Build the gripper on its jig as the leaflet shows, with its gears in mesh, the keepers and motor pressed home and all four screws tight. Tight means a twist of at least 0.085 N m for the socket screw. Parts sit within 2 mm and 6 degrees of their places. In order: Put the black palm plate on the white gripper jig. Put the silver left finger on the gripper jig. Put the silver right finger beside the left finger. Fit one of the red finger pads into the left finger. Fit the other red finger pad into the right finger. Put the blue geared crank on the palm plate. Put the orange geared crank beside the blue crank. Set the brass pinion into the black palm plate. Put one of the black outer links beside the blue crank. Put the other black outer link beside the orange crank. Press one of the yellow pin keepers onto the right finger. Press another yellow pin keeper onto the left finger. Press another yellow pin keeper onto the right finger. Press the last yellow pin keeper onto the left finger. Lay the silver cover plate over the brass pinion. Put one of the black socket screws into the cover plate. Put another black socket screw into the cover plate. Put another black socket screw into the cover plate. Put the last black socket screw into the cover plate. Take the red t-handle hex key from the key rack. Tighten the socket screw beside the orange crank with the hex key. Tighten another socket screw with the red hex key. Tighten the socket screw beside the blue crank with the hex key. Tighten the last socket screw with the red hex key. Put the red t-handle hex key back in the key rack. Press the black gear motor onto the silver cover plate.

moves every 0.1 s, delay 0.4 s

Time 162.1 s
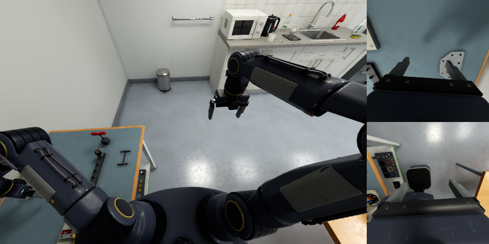C551 R536603342500600500600500506110e567534270 L304678288501600499400501506096e373589298

L493514503
L498507500
L500501498501500501500
hold
hold
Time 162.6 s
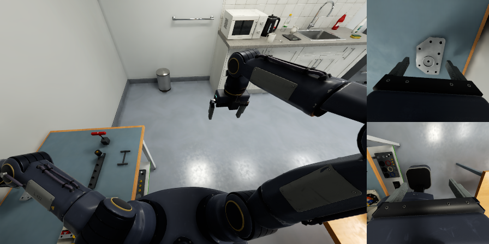C551 R536603342500600500600500506110e567534270 L290685297501600499400501497096e364607291

L500499499
hold
hold
hold
hold
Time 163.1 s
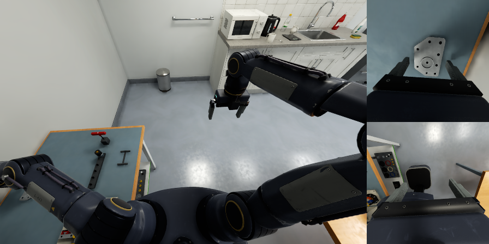C551 R536603342500600500600500506110e567534270 L289688297500600500400500497096e364608290

hold
hold
hold
L501498500
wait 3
L501505499
L502511499
L502512499
L501508499
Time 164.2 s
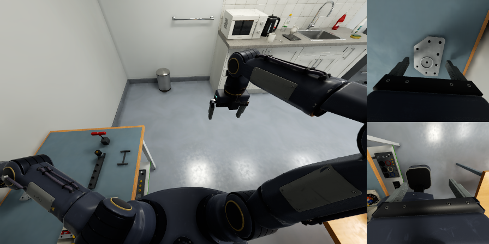C551 R536603342500600500600500506110e567534270 L289687297500600500400500497096e364608290

L501504499
hold
hold
L501499499500500500460
L501499499500500500460
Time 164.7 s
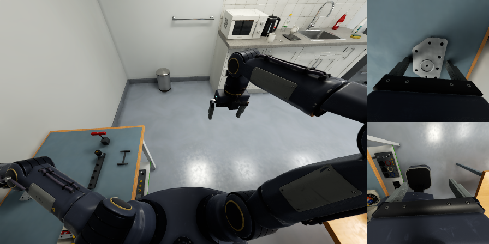C551 R536603342500600500600500506110e567534270 L289693297500600500400500497096e363611289

L501499499500500500460
hold
L501499499500500500460
L501499499500500500490
L501499499500500500490
L501499499500500500490
hold
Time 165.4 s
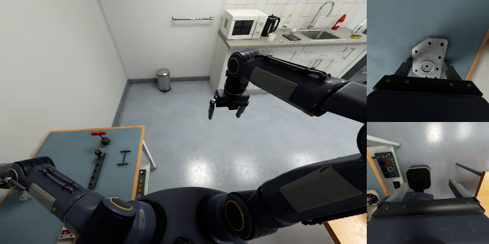C551 R536603342500600500600500506110e567534270 L289693297500600500400500497080e363611290

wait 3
L503489499
L507479497500501500500
L517472492500504500500
L530471486500507500500e521453523
L542476481500510500500e526449522
L550482478500512500500e527450516
L552486476500513499500
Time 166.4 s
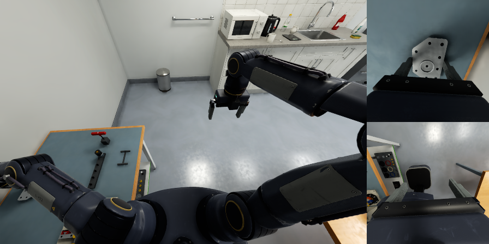C551 R536603342500600500600500506110e567534270 L291688296500600500400500498080e367602293

L552487476499513499500
L553487476499513500500
L553487476500513500500
L549488477500512499500
L544491479500510499500
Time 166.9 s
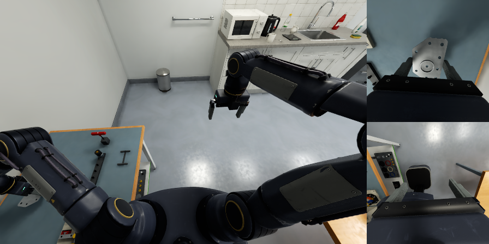C551 R536603342500600500600500506110e567534270 L314677285500600501402500518080e380575300

L537497483499509500500
L527503487499507500500
L517507492500504499500
L508508495e497504501
L502505498
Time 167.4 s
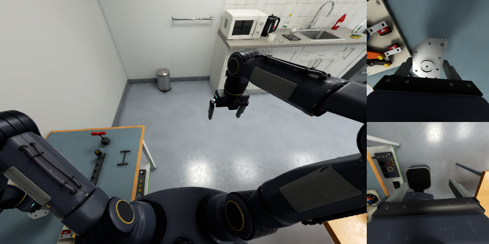C551 R536603342500600500600500506110e567534271 L340672273500600501408499539080e391557292

L501501499
hold
hold
L501499499
hold
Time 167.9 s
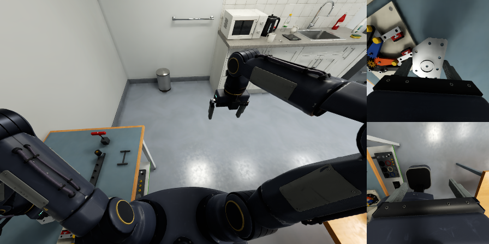C551 R536603342500600500600500506110e567534271 L346676270500600500410500544080e390557292

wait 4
B502498503
B507492510
B513483521
B520473532
B527465542
B534459551
